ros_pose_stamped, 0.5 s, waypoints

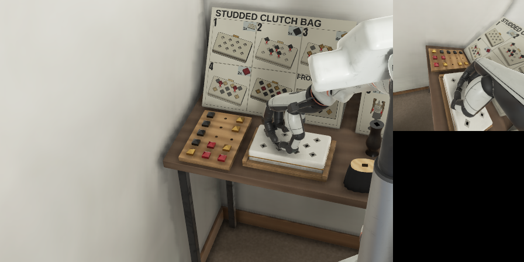R 524 17 47, -7 20 -98, 98 18 -4, 5, tips 25 47 154, 26 83 156, 9 64 89, -14 60 80, -31 59 72. Camera -431 504 1026, 73 -21 -65, -34 -94 -9
pose: {position: {x: 0.5238, y: 0.0170, z: 0.0467}, orientation: {x: -0.637, y: -0.764, z: -0.052, w: 0.092}}
gripper: {position: 0.0046}
thumb: {thumb_x: 0.0246, thumb_y: 0.0472, thumb_z: 0.1544}
index: {index_x: 0.0256, index_y: 0.0827, index_z: 0.1562}
middle: {middle_x: 0.0094, middle_y: 0.0636, middle_z: 0.0889}
ring: {ring_x: -0.0139, ring_y: 0.0603, ring_z: 0.0798}
little: {little_x: -0.0310, little_y: 0.0592, little_z: 0.0723}

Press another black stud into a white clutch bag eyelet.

pose: {position: {x: 0.5233, y: 0.0170, z: 0.0345}, orientation: {x: -0.637, y: -0.764, z: -0.052, w: 0.092}}
gripper: {position: 0.0000}
thumb: {thumb_x: 0.0246, thumb_y: 0.0535, thumb_z: 0.1516}
index: {index_x: 0.0266, index_y: 0.0771, index_z: 0.1536}
middle: {middle_x: 0.0094, middle_y: 0.0635, middle_z: 0.0891}
ring: {ring_x: -0.0141, ring_y: 0.0598, ring_z: 0.0800}
little: {little_x: -0.0301, little_y: 0.0584, little_z: 0.0729}
